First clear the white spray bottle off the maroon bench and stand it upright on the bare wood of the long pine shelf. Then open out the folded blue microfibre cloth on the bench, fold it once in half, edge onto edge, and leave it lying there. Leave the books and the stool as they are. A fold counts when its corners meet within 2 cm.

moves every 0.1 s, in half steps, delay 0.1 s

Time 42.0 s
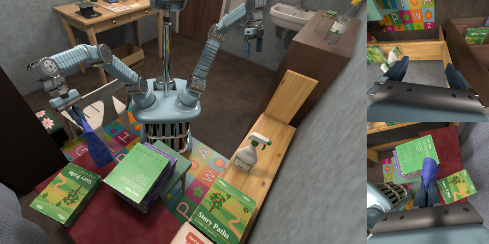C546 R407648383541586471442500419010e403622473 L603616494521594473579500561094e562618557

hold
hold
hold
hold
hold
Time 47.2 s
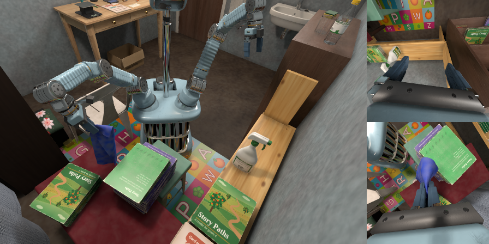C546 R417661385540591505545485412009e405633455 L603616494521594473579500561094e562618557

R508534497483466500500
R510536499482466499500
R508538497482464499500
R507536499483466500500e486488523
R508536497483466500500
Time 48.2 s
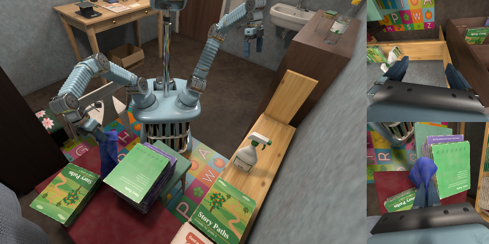C546 R421675385539592502582466454009e401630462 L603616494521594473579500561094e562618557

hold
hold
hold
hold
hold
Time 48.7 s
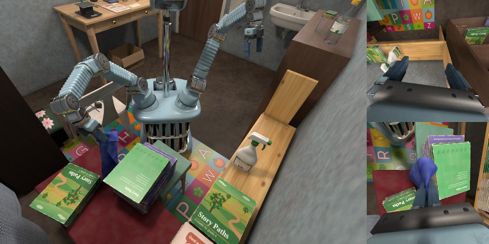C546 R422676385539592501583466456009e401630462 L603616494521594473579500561094e562618557

hold
hold
hold
hold
hold
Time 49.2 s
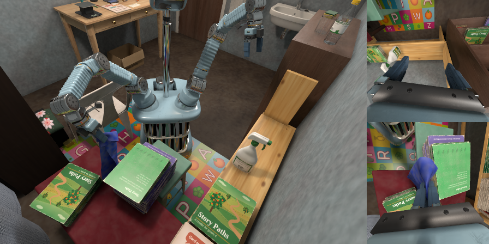C546 R422676385539592502583466456009e401630462 L603616494521594473579500561094e562618557

hold
hold
hold
R480516506
R461532514
R442544522
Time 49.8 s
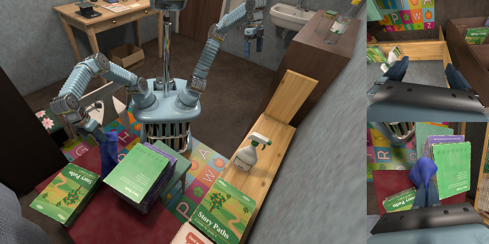C546 R420677385539592502583466456009e400629463 L603616494521594473579500561094e562618557

R432550526499498499500
R428558525497498497500
R431562522494498494500
R435566520491498492500
R437568519491500492500
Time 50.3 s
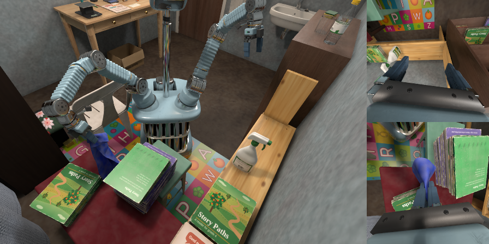C546 R404690392541591500583463458009e394629469 L603616494521594473579500561094e562618557

R437568519491500492500
R439566519491498492500
R442572516491498494500
R445576510491500497500
R449580506492500500500
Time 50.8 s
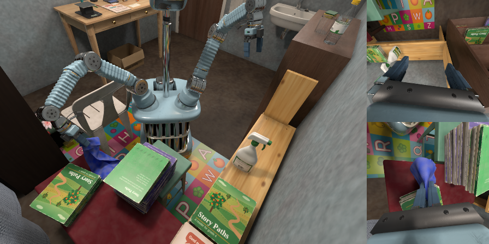C546 R389707397547588493580454462009e386633472 L603616494521594473579500561094e562618557

R451582505493500501500
R451584505494500503500
R452582503494500503500
R460572503494500503500
R469564503
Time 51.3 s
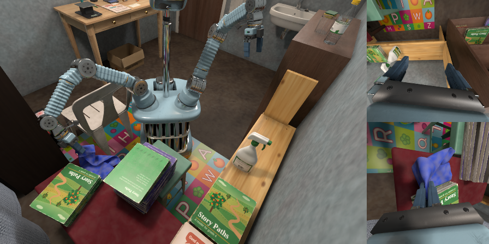C546 R376727399546588488580452464009e379641470 L603616494521594473579500561094e562618557

R476558502
R479556502499500501500
R483552503
R487544502
R492526500
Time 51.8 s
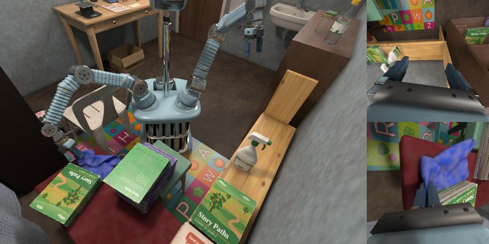C546 R370742401545588486581453465009e374649468 L603616494521594473579500561094e562618557

R496512499
hold
hold
R499504499500500500521
hold
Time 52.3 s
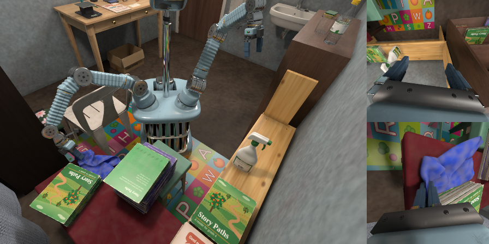C546 R369745401545588486581453465010e373651467 L603616494521594473579500561094e562618557

hold
hold
R496504499
R483506506
R468504513500500500504
R459494519
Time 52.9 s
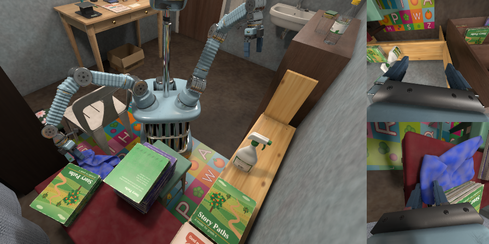C546 R368745401545588486581453465030e373651467 L603616494521594473579500561094e562618557

R462480519500498500507
R469464517499492501500
R480458514496484504500
R492468509493474507500
R501482501490468507500e504482513
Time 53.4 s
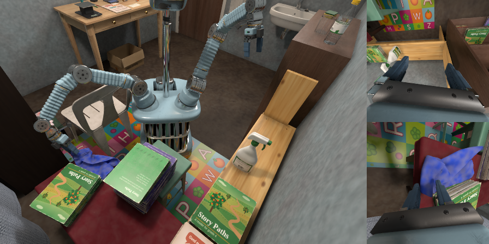C546 R360738406544589487584454471040e372649471 L603616494521594473579500561094e562618557

R510492496490466507500e504486510
R510494496490466510503
R511494494490464510500
R510494496489464509500
R508494497489466509500
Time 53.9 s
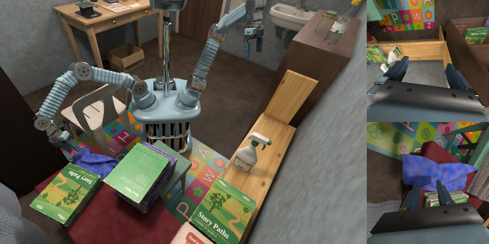C546 R362734406540591492592460501043e373646472 L603616494521594473579500561094e562618557

R507492496489466509500
R508492494490466510500
R510494496490466510503
R510494496489466509500
R508492494489464509500
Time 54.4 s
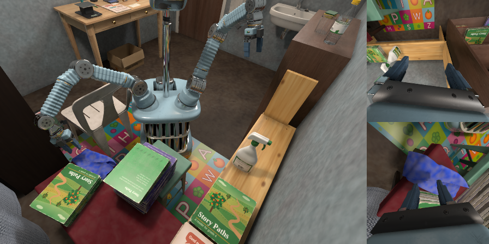C546 R364731406534594494589469533046e375643473 L603616494521594473579500561094e562618557

R508492494490466510500
R508492494490466510500
R508494494490466507500
R508494494490464507503
R508494494489466509500
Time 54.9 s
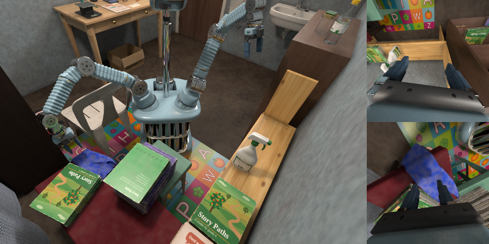C546 R367728405528596495576481562046e377640474 L603616494521594473579500561094e562618557

R510492493489466509500
R508492494490466510500
R508494494490466510500
R508494494490470507500
R507496496492474506500
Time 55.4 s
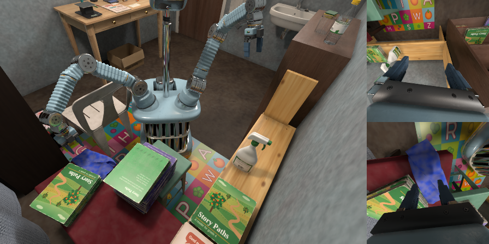C546 R369725403522597494554494584049e379637475 L603616494521594473579500561094e562618557

R504498496494480506500
R501500496496488504500
R500500497499494501500
R499502499
hold
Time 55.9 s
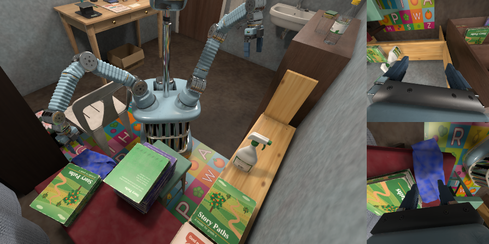C546 R371724403519598492540500592049e380635476 L603616494521594473579500561094e562618557

hold
R521506487500502497500
R546508476497504494500
R572510461497506492500
R586512453496508490500
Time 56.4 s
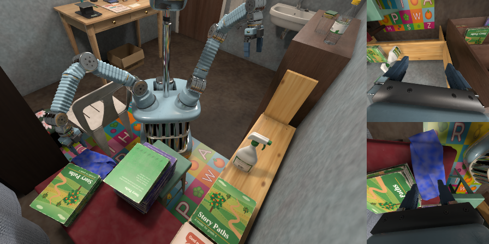C546 R377724400521597491541500591049e381636475 L603616494521594473579500561094e562618557

R597518450496508490500
R596524451496506490500
R589534455497504494500
R576544463
R561540473499500499500
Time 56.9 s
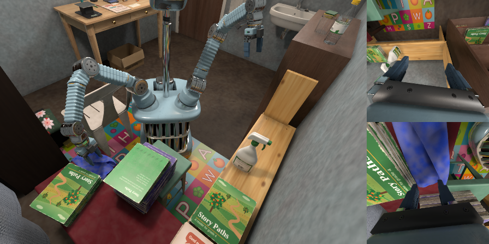C546 R401730387527595487546500589049e384638466 L603616494521594473579500561094e562618557

R539530480e504510484
R520516489
R506508494
hold
hold
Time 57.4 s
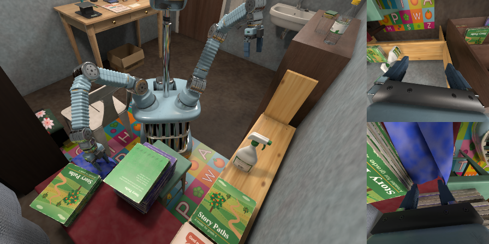C546 R408734384527595486546500589049e385642461 L603616494521594473579500561094e562618557

R501526499500500500495
R504548496500500500491
R506558494
R504552496
R501546499
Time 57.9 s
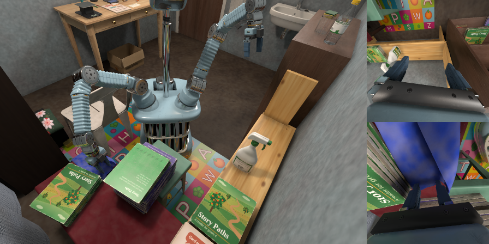C546 R409743383527595486546500589040e385646458 L603616494521594473579500561094e562618557

R500538500
R500522497
R500510497
R499504499
R499504499500500500490
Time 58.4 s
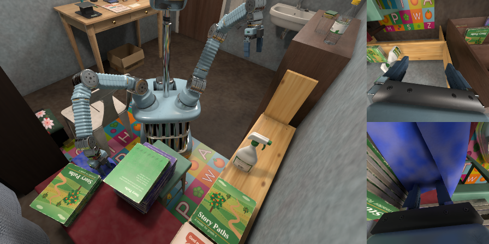C546 R410749383527595486546500589040e384649456 L603616494521594473579500561094e562618557

hold
hold
hold
hold
hold
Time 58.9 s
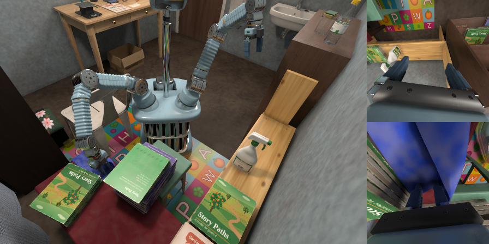C546 R409749383527595486546500589030e384649456 L603616494521594473579500561094e562618557

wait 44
R499504499500500500490
hold
hold
hold
hold
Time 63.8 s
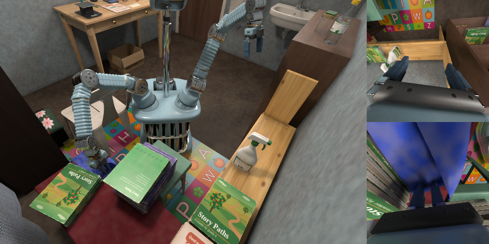C546 R409749383527595486546500589020e384649456 L603616494521594473579500561094e562618557

hold
hold
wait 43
R500504500501500499490
hold
hold
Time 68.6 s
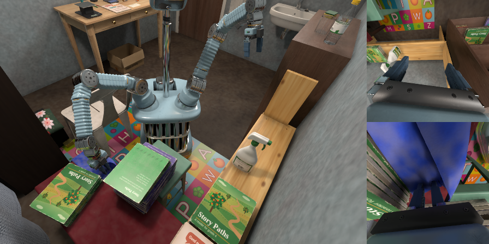C546 R409749383527595486546500589015e384649456 L603616494521594473579500561094e562618557

hold
R499504499500500500495
R499504499500500500495
hold
hold
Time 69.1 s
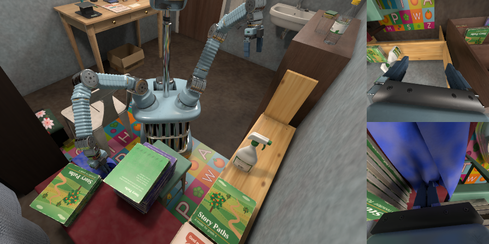C546 R409749383527595486546500589007e384649456 L603616494521594473579500561094e562618557

hold
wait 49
R503482497
R506456497
R510436499499500499500
R511428500497500494500
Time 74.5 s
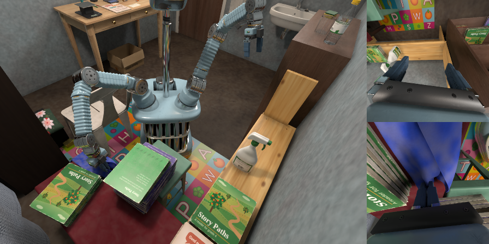C546 R410742383527595486546500589007e385647457 L603616494521594473579500561094e562618557

R516424498496500490500
R516428498496500487500
R514440497496500490500
R510456499497500492500
R507478499
